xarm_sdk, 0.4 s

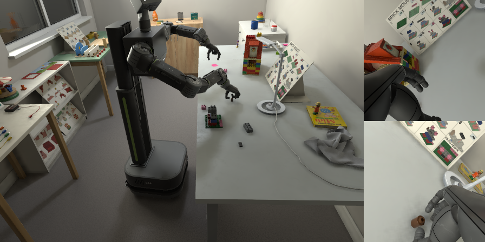R 555 64 757, 0 0 -100, 99 13 0, 18, tips 14 18 90, 14 61 91, 6 37 63, -8 34 56, -18 33 50. L 402 402 907, 0 0 -100, -98 -18 0, 52, tips 13 -7 104, 20 -71 105, 6 -72 105, -8 -34 55, -18 -33 50. Base. Camera 554 -1363 1527, -20 81 -55, 98 20 -6
right.set_servo_cartesian([555.1, 63.6, 757.0, -179.9, 0.1, 97.7])
right.set_gripper_position(191)
right.move_thumb(13.5, 18.0, 90.4)
right.move_index(13.9, 60.9, 91.3)
right.move_middle(5.5, 36.5, 62.6)
right.move_ring(-8.3, 33.7, 56.0)
right.move_little(-18.1, 32.8, 50.4)
left.set_servo_cartesian([401.6, 402.1, 907.2, -179.9, 0.1, -79.9])
left.set_gripper_position(546)
left.move_thumb(12.6, -7.2, 104.5)
left.move_index(20.3, -71.3, 105.1)
left.move_middle(5.6, -71.8, 105.5)
left.move_ring(-8.4, -33.7, 55.3)
left.move_little(-17.7, -32.7, 49.8)
base.move(0.0, 0.0, 0.0)

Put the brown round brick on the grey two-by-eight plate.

right.set_servo_cartesian([556.1, 64.2, 746.6, -180.0, 0.1, 97.7])
right.set_gripper_position(188)
right.move_middle(5.6, 36.5, 62.7)
right.move_ring(-8.3, 33.7, 56.1)
right.move_little(-18.0, 32.9, 50.4)
left.set_servo_cartesian([401.4, 402.2, 907.2, -179.9, 0.1, -79.9])
left.set_gripper_position(547)
left.move_thumb(12.7, -7.2, 104.5)
left.move_index(20.4, -71.8, 105.3)
left.move_ring(-8.4, -33.8, 55.3)
left.move_little(-17.5, -32.6, 49.9)
base.move(-0.2, 0.0, 0.0)
